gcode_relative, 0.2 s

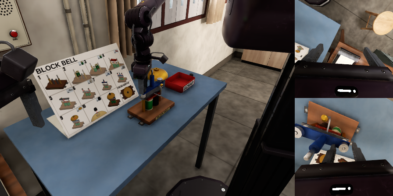R 403 -89 968, 0 0 -100, -3 100 0, 43. L 450 441 1158, 0 0 -100, 0 100 0, 110. Base. Camera 180 572 1382, 25 -79 -56, -96 -29 0

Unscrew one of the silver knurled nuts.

T1 G91 G1 X0.5 Y-0.1 Z-0.8 A0.0 B0.0 C0.0 S16.3
